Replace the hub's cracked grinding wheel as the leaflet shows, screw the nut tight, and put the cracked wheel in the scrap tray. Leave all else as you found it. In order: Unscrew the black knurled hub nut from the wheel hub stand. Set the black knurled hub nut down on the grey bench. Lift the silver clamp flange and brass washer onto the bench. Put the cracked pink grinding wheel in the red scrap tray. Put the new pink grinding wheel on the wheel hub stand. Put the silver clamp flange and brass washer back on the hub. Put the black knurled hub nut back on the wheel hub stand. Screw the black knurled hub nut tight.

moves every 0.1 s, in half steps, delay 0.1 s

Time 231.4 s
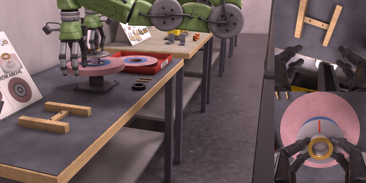C519 R458571582500600498464498407040t518472646i518528646m482528646r482472646e534522581 L452566497501600501508499600080t518548647i518452647m482452647r482548647e527525491

R504496499i502459480m502460481r502540481
R506498500i502459480m502460481r502540481
Ri502459480m502460481r502540481
R504498499i502459480m502460481r502540481
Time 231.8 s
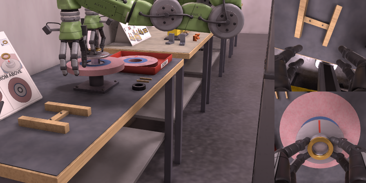C519 R458572582499600498464498407040t518472646i518528646m482528646r482472646e534522581 L452566497501600501508499600080t518548647i518452647m482452647r482548647e527525491

R504500499i502459480m502460481r502540481
R504498499i502459480m502460481r502540481
R504496499i502459480m502460481r502540480
Ri502459480m502460481r502540481e502474501
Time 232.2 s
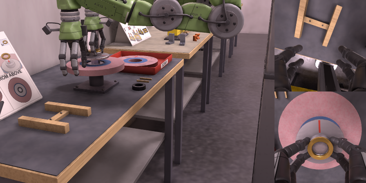C519 R457573582500600498464498407040t518472646i518528646m482528646r482472646e534523581 L452566497501600501508499600080t518548647i518452647m482452647r482548647e527525491

R506494500i502459480m502460481r502540481e502476501 Le496502501
R506496500i502459480m502460481r502540481e498486499
Ri502459480m502460481r502540481e496496501
R504498499i502459480m502460481r502540481
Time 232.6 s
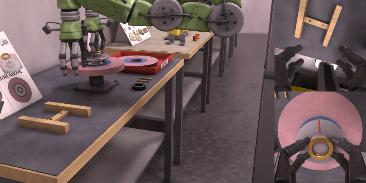C519 R458574582500600498464498407040t518472646i518528646m482528646r482472646e534521581 L452566497501600501508499600080t518548647i518452647m482452647r482548647e527525491

R504496499i502459480m502460481r502540481
R506496500i502459480m502460482r502540481
R506494500i502459480m502460482r502540481
R506496500i502459480m502460481r502540481
